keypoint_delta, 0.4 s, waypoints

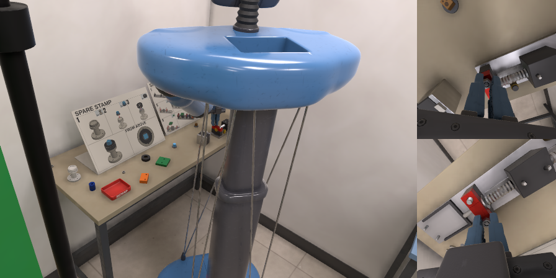R 217 858 1691, 0 100 1, -90 1 -44, 12. L 101 858 1553, 0 100 0, 96 0 27, 12. Base. Camera 1782, 4 53 85, 100 -8 0

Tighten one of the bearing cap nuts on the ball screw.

R500500500514501507486501494 L499501501517499505487499496 B500500500
